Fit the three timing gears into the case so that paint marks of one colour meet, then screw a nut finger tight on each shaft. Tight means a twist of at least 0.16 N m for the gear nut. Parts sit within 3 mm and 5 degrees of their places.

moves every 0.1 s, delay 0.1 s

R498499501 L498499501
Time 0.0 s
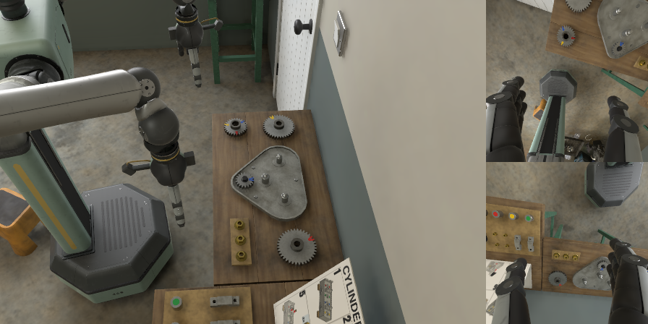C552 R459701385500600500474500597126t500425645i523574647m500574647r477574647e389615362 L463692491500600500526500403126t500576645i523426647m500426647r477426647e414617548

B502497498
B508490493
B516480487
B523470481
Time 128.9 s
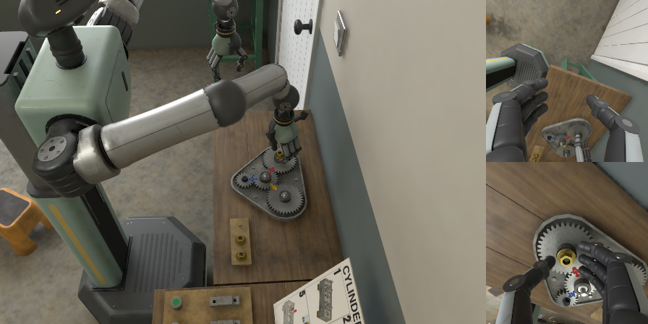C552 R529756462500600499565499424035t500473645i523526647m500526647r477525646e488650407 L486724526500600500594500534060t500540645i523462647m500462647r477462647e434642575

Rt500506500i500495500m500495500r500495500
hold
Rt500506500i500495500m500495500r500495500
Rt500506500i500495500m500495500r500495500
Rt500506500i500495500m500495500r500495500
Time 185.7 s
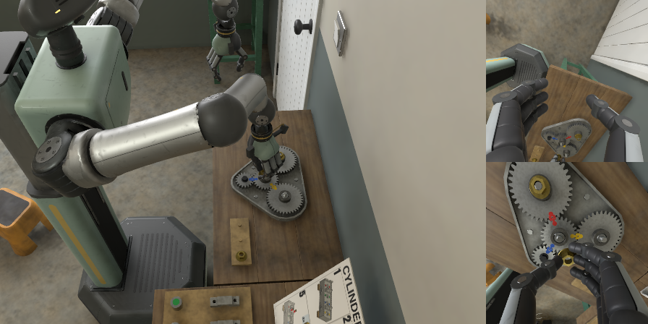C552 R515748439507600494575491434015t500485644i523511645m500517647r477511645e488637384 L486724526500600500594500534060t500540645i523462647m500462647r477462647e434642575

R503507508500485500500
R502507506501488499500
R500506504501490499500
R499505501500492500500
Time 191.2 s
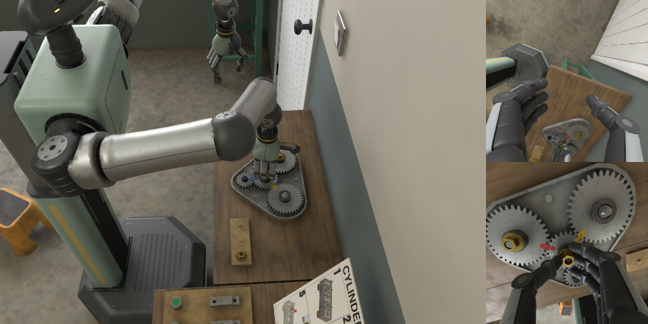C552 R517756443500600494466494406016t500484645i523512646m500518647r477512645e493654384 L486724526500600500594500534060t500540645i523462647m500462647r477462647e434642575

R499500499500545500500e500502501
R499500499500545500500i500501500e500503500
R499500499500545500500m500496499r500501500e500502499
R499500499500545500500
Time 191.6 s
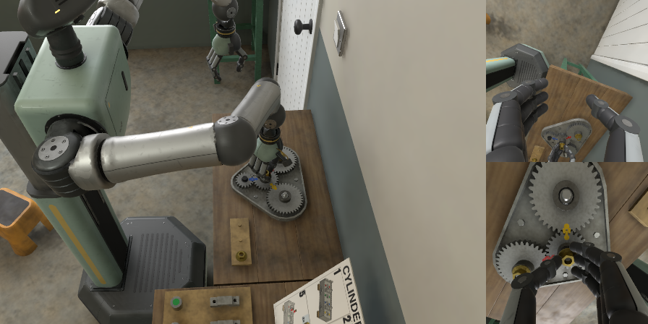C552 R517756443496600495415495448017t500484645i523513646m500518647r477513646e493654383 L486724526500600500594500534060t500540645i523462647m500462647r477462647e434642575

R499500499500545500500t500501500e501505496
R499500498500544500500i500501501e501502495
R499500499500545500500
R499500499500545500500m500497499e501504494
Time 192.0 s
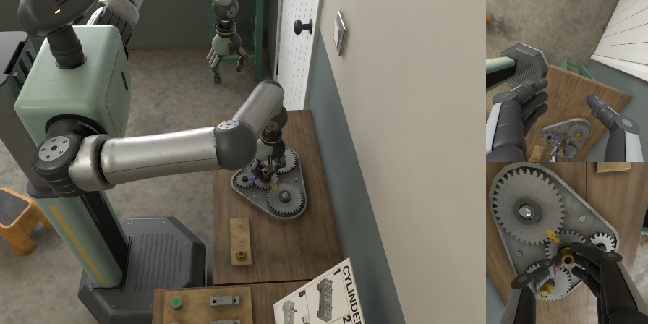C552 R517756443494600499401495513017t500483645i523514646m500518647r477514646e494656381 L486724526500600500594500534060t500540645i523462647m500462647r477462647e434641575

R499500498500545500500e500502494
R499500498500544500500
R499500499500545500500e500506493
R498500499500544500500e500501495
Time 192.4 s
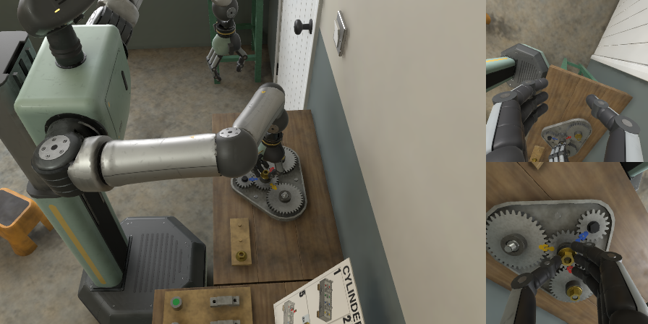C552 R517756443495600502431495572017t500483646i523515647m500518647r477514646e494658377 L486724526500600500594500534060t500540645i523462647m500462647r477462647e434642575

R498500499500544500500e500503494
R498500499500545500500e500500495
R498500499500545499500t500502499
R499500500500544499500e501507495
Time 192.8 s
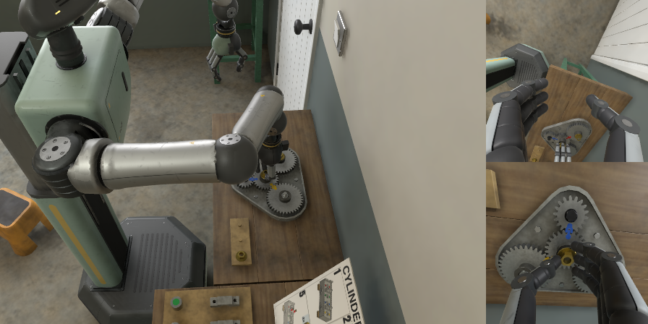C552 R517756442498600504492495600018t500482646i523515647m500518647r477514646e494658375 L486724526500600500594500534060t500540645i523462647m500462647r477462647e434642575

R498500500501545500500e500501498
R498500500501545500500
R498500501500544500500t500503499m500497499e500500501
R498500501500543500500t500504499i500499500m500496499r500499500e500497504
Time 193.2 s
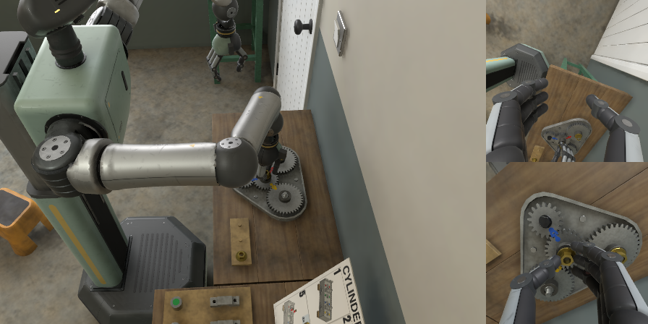C552 R517756442501600505556495583018t500482645i523515647m500517647r477514646e494659374 L486724526500600500594500534060t500540645i523462647m500462647r477462647e434642575

R498500501500540500500t500505499
R499500501501535499500t500505498i500499499
R499500500501529499500e501505501
R499500500500521500500t500504499 Le501500499
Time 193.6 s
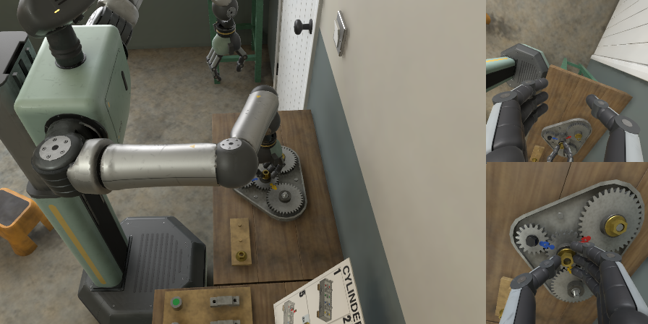C552 R516756442504600503592495539016t500483645i523514646m500517647r477513646e494660374 L486724526500600500594500534060t500540645i523462647m500462647r477462647e435641575

R499500501500514500500
R499499501500508500500
Rt500505499i500499500m500495499
Rm500496499
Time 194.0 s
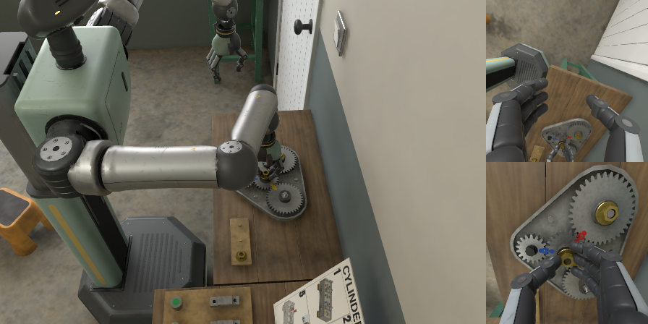C552 R516756443504600502598495521016t500483645i523513646m500517647r477513646e494662374 L486724526500600500594500534060t500540645i523462647m500462647r477462647e434642575

Rt500504499i500500501m500497499
Rt500502499m500498499
Rt500501500i500501500m500499500
Rt500499500i500500499m500501500
Ri500501499r500501500
Rt500499500m500501500r500502500
Rt500499500i500502500m500502500
Rt500497500i500504500m500503500r500504500
Rt500493499i500507500m500506499r500508500
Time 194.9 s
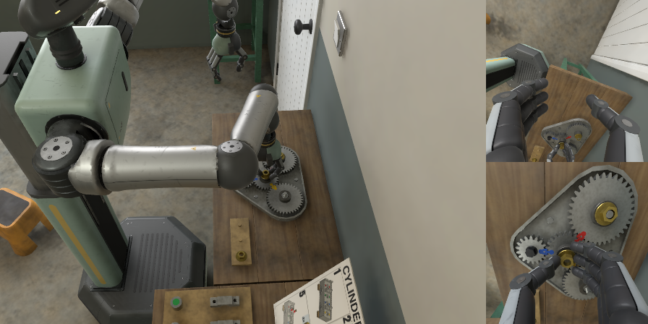C552 R516756443504600502598495522020t500481645i523515646m500519647r477515646e494662375 L486724526500600500594500534060t500540645i523462647m500462647r477462647e434642575

Rt500489499i500510500m500508499r500511500
Rt500490499i500508501m500506500
Rt500495500
Rt500499500i500503501m500501500
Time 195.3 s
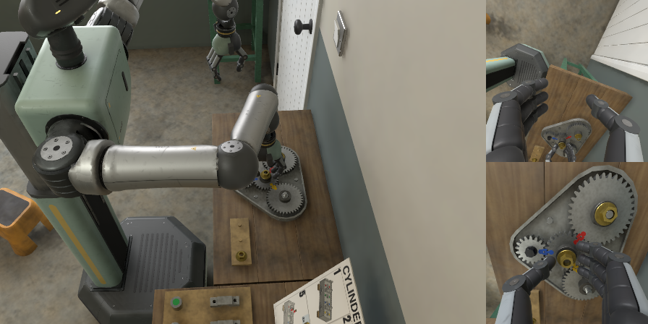C552 R516756443504600502597495522037t500471645i523525646m500526647r477525646e494662374 L486724526500600500594500534060t500540645i523462647m500462647r477462647e434642575

hold
Rt500501500
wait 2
R499500498500494500500e500496501
R499500498500486500500
R499499499500478500500
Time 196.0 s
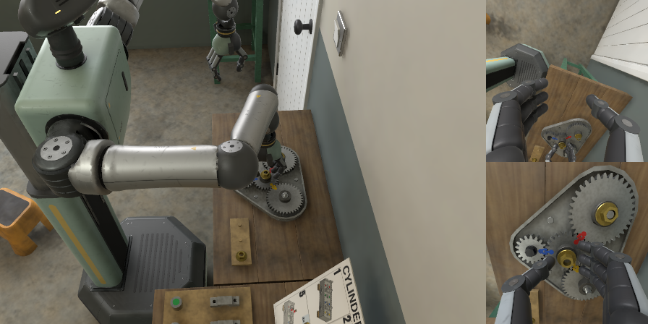C552 R516757443504600503596495528036t500472645i523526647m500526646r477526646e494661374 L486724526500600500594500534060t500540645i523462647m500462647r477462647e434641575

R500499499500471500500
R500498499501462499500
R500499499501455500500e499488501
R499500498500450500500
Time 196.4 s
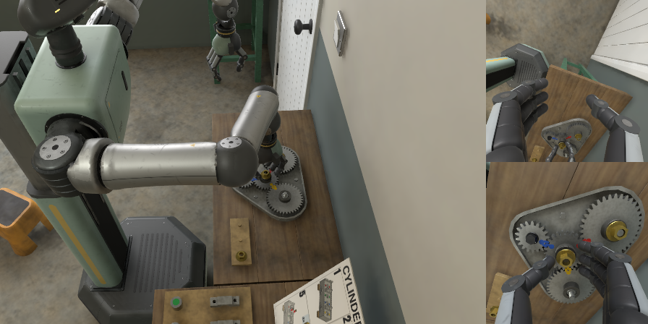C552 R516756443503600505571495570036t500472645i523526647m500526646r477526646e493657374 L486724526500600500594500534060t500540645i523462647m500462647r477462647e434641575

R500499499500447499500
R500499499500447500500e498487508
R500498499500447500500
R499499499500447500500
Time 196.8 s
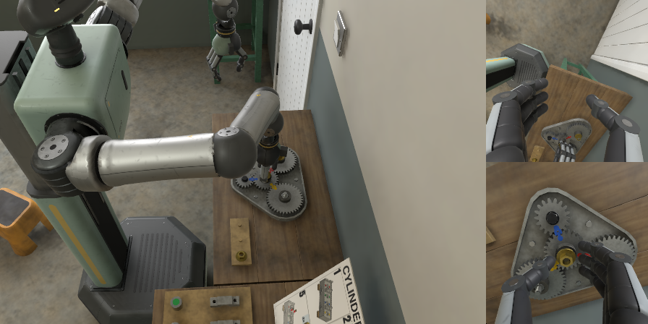C552 R517757442499600505499495600036t500472645i523526647m500526646r477526646e493651377 L486724526500600500594500534060t500540645i523462647m500462647r477462647e434642575

R499499499500447500500e497486514
R500499500501446500500
R500499500501446500500
R499499500500446500500e495485519
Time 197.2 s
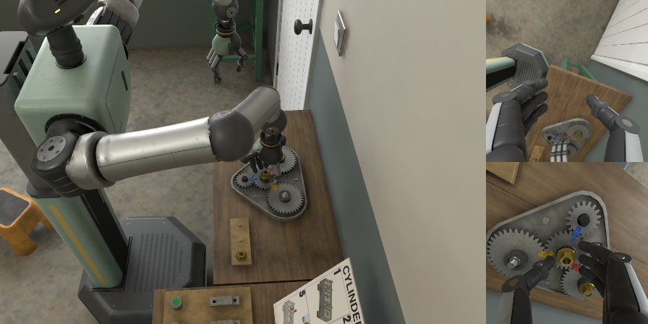C552 R517756443495600503427494568036t500472645i523526647m500526646r477526646e491645383 L486724526500600500594500534060t500540645i523462647m500462647r477462647e434642575

R499499500500447500500e496489517
R499499500501447500500
R499500499501447500500e498499510
R500499499500447500500e500503507
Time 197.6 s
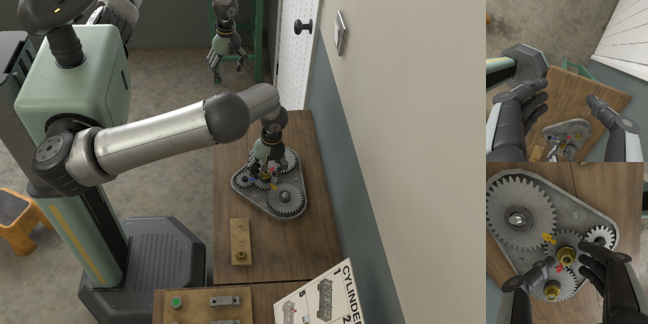C552 R517756443494600499400494494036t500472645i523526647m500526646r477526646e490641389 L486724526500600500594500534060t500540645i523462647m500462647r477462647e434642575

R499499500500447500500e499500508
R498499500500447500500e499499507
R498499499500445500500e499501505
R499499499500446500500e499498505
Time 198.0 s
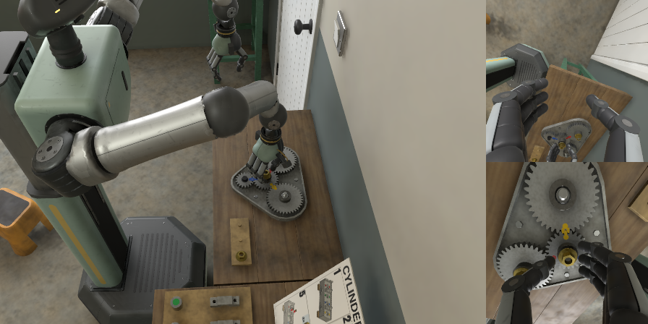C552 R517756443496600495436494423036t500472645i523526647m500526646r477526646e489641391 L486724526500600500594500534060t500540645i523462647m500462647r477462647e434642575

R499499499500447500500e499499503
R498499499500446500500e499498502
R498500499500447500500e499499500
R499499499500449500500e500499499
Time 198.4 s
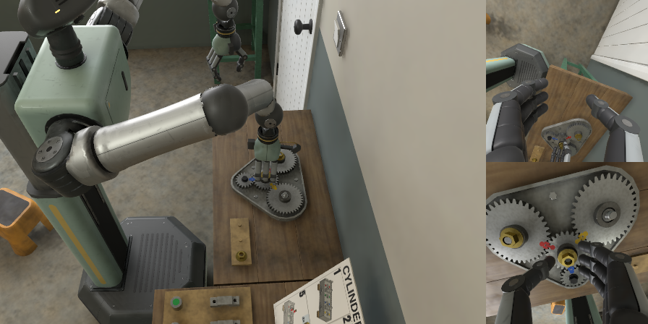C552 R516756443501600494512493401036t500472645i523526647m500526646r477526646e489640392 L486724526500600500594500534060t500540645i523462647m500462647r477462647e434642575

R498499499500452500500e500499498
R498499499500458500500e501500497
R499499499500467500500e501502496
R499500499500475501500
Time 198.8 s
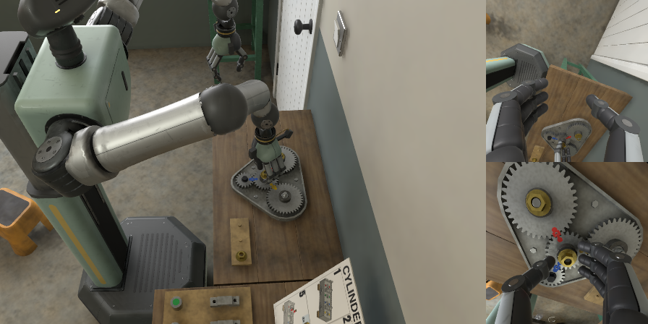C552 R516756443505600495571493430036t500472645i523526647m500526646r477526646e489639390 L486724526500600500594500534060t500540645i523462647m500462647r477462647e434642575

R499500499500483500500
R499499499500491500500
hold
hold
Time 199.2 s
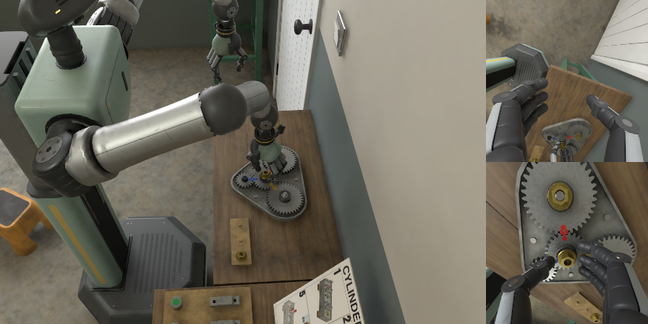C552 R516757443505600496585494447036t500472645i523526647m500526646r477526646e488638390 L486724526500600500594500534060t500540645i523462647m500462647r477462647e434642575

R499499498500505500500t500501500i500498500m500499500r500499500
R499498498500509500500t500505500i500494500m500495500r500495500
R499498499500507500500t500508500i500491500m500492500r500492500
R499499499t500511500i500489500m500489500r500489500
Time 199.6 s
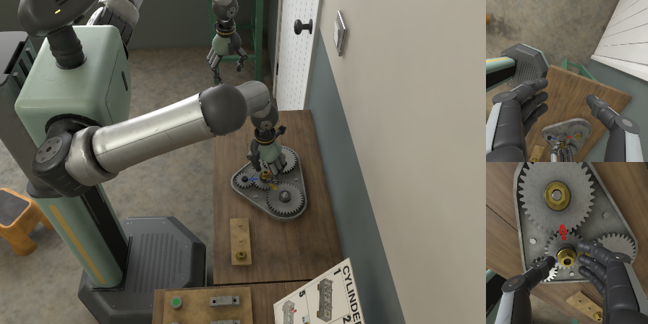C552 R516756443505600496580494440032t500474645i523523647m500524646r477523646e489639390 L486724526500600500594500534060t500540645i523462647m500462647r477462647e434642575

Rt500510500i500494500m500495500r500495500
Rt500505500i500495500m500495500r500495500
Rt500500499i500499500m500499500r500499500
Rt500505498i500497499m500496499r500497499
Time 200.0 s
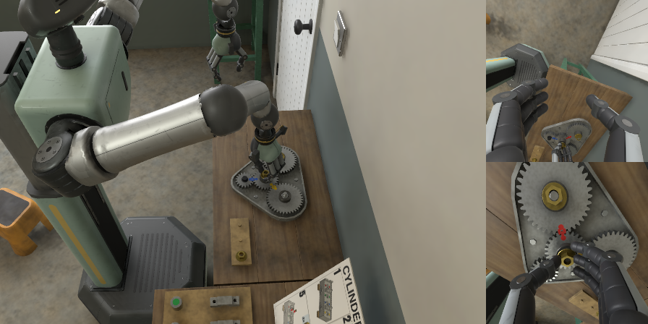C552 R516756443505600495580494440017t500482645i523514647m500517647r477515646e489639390 L486724526500600500594500534060t500540645i523462647m500462647r477462647e434642575

Rt500511495i500494497m500493497r500495498
Rt500514494i500492497m500491497r500493497
hold
Rt500513495m500489497r500496499
R500499499501502500500m500488496
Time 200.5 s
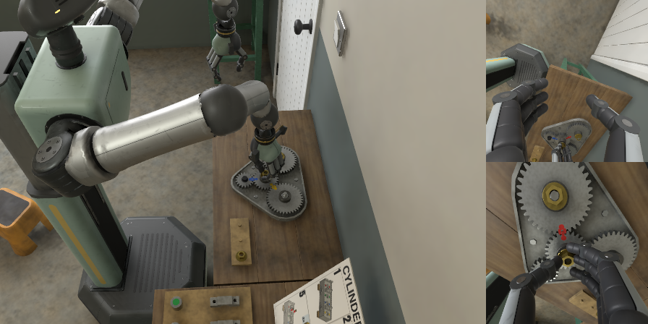C552 R516756443505600495580494440015t500485643i523507644m500518647r477509644e489639390 L486724526500600500594500534060t500540645i523462647m500462647r477462647e434642575

R500499498501507500500i500498500
R500499498500515500500m500487496r500499500
R501499499500526500500r500499500
R500500499500535500500
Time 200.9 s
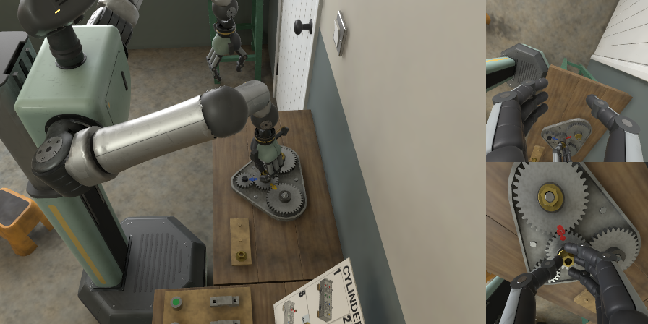C552 R516756443504600495569494428015t500485644i523505644m500518647r477507644e489641389 L486724526500600500594500534060t500540645i523462647m500462647r477462647e434642575

R500499498500543500500
R500499498500548500500t500511496
R500499498500550500500t500510496
R500499498500551499500t500509497i500501500r500501501
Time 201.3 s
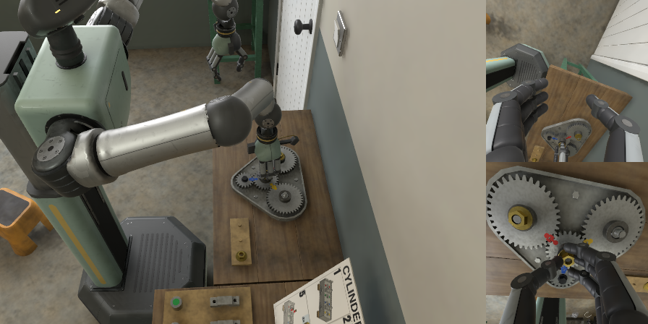C552 R516756443500600493510493401015t500486644i523505644m500518647r477507644e491647387 L486724526500600500594500534060t500540645i523462647m500462647r477462647e434642575

R499499498500552499500t500508497m500488496
R499499499500552500500t500507498i500502501m500489496r500502501
R499500499501551500500t500507498i500502501m500491497
R499500499501551500500t500506498i500502501e502511493
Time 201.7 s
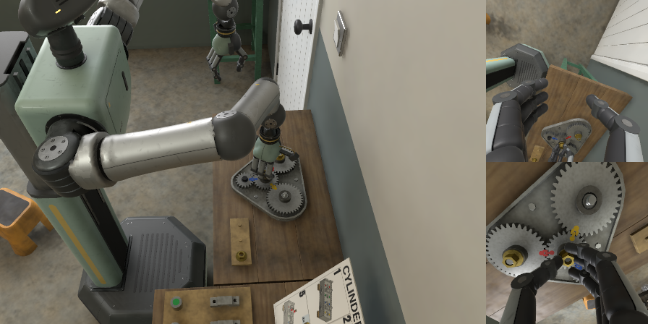C552 R517756443496600494445493417015t500485644i523506644m500518648r477508645e493653385 L486724526500600500594500534060t500540645i523462647m500462647r477462647e434642575

R499500500500551500500t500505498m500492497r500502500e501503497
R499500500500551500500t500504499i500502501r500502501
R498500500500551500500t500503499e501504493
R498500500500551500500m500491497
